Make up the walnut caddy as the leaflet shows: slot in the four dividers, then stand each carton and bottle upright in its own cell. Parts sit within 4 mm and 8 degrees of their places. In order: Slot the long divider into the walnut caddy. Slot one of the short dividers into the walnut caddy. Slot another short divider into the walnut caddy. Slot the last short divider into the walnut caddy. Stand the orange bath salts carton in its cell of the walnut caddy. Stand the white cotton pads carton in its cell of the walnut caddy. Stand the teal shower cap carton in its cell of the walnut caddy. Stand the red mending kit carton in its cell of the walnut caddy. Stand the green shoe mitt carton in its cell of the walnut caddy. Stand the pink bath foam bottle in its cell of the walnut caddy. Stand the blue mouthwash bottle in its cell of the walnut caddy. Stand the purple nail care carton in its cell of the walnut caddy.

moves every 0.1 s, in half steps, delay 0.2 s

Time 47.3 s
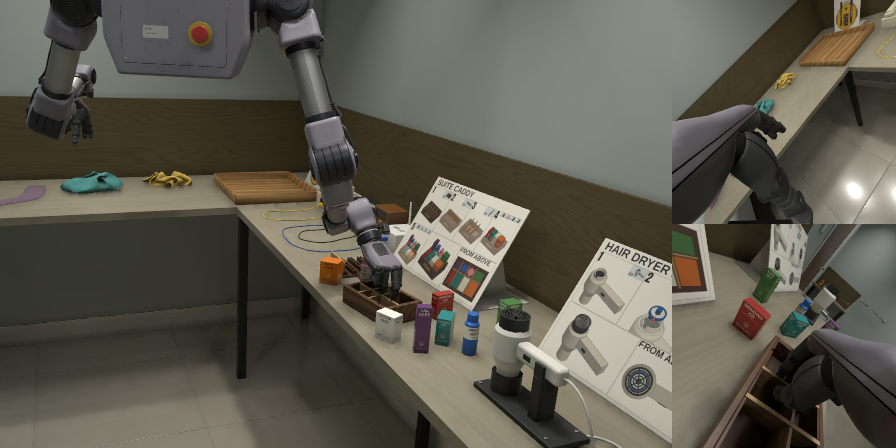C516 R540658636505600492557490418005t514537624i521557626m505557625r488543556l472540551e500568597 L306587754500600500503500400096t515512623i526395624m505394625r484394622l460398603e326559654

Ri500501500r500499505l501498505
Rt501499501r500499505l501498506
R500498500r500499505l500499505
R500496500r500499505
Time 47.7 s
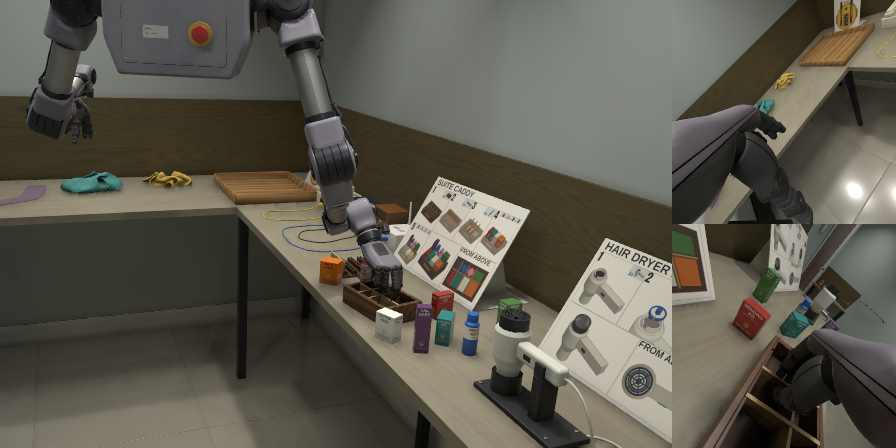C516 R540658636505600492557490418008t514536624i522559626m505558625r488542560l473538555e500568597 L306587754500600500503500400096t515512623i526395624m505394625r484394622l460398603e326559654

R500488500r500499504l500500502
R500472500
R500448500
R499422503500498500500
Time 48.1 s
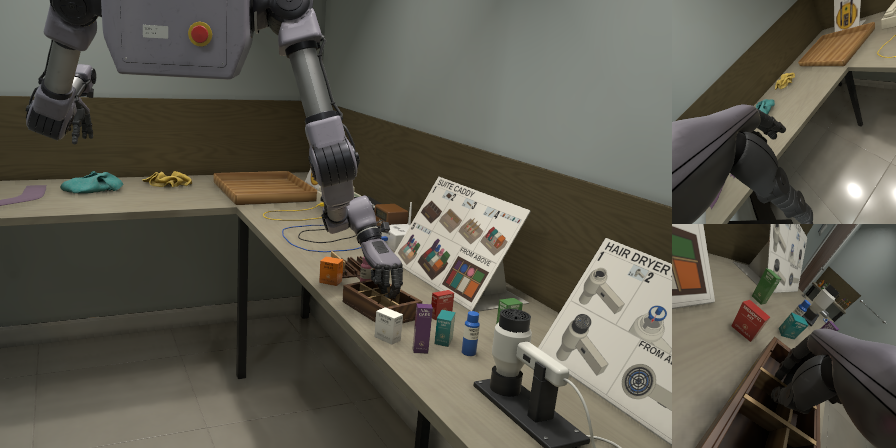C516 R540656636505600492557490418009t515535625i522559626m505558625r489540565l473538559e500567596 L306587754500600500503500400096t515512623i526395624m505394625r484394622l460398603e326559654

R491420520501490502500
R481444545501476502500
R465468579501460502500
R451488609502444503500
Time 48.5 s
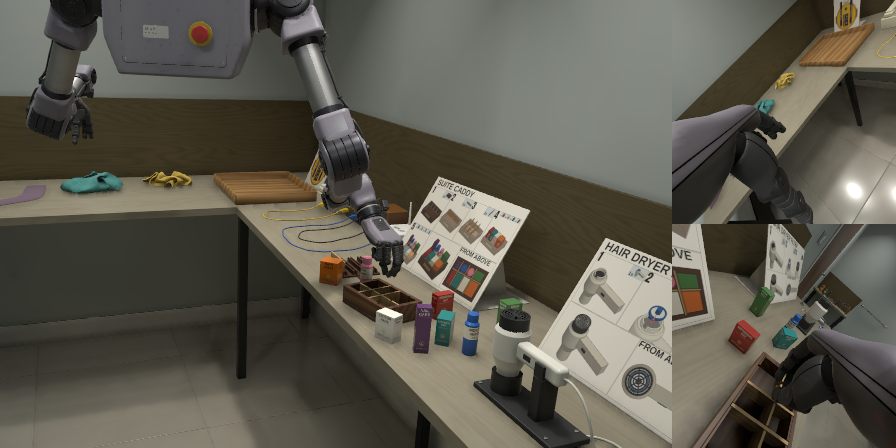C516 R539641639505600493561491422009t515535625i522559626m505558625r489540566l473538559e506562590 L306588754500600500503500400096t515512623i526395624m505394625r484394622l460398603e326559654

R443498626505434504500
R441502630504430502500
R441502635502428503500
R440502637503428505500
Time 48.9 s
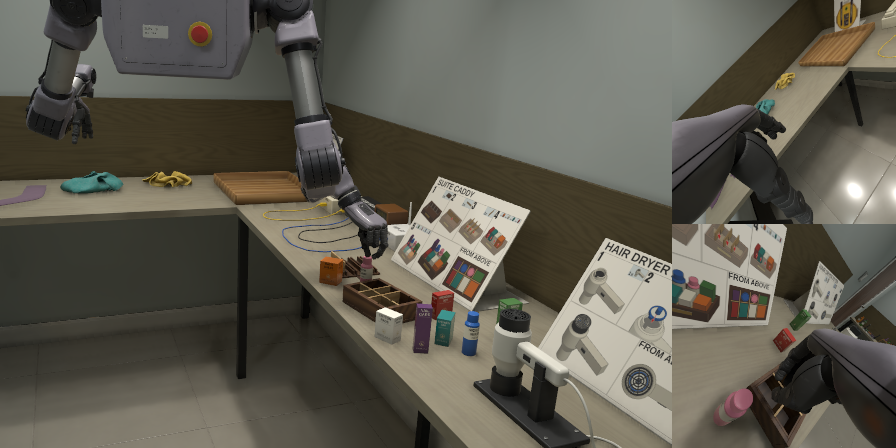C516 R528638662505600497588494453009t515535625i522559626m505558625r489540566l473538559e493569596 L306587754500600500503500400096t515512623i526395624m505394625r484394622l460398603e326559654

R443504634503428505500
R442514632503428505500
R448532616502438503500
R458552598502450503500
